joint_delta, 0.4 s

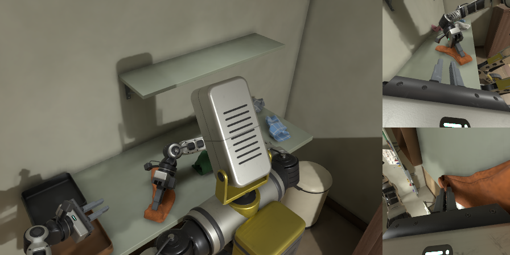R joints 74 22 -82 102 -63 57 37, 320 105 31, -41 70 -59, 29 -51 -81, 4. L joints 79 98 -82 112 164 -64 70, 353 275 141, 20 -94 -28, -91 -8 -40, 17. Torso joints 223. Base. Camera -303 468 917, 61 -52 -60, -65 -76 0

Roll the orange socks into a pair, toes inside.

R497507501502502503494497
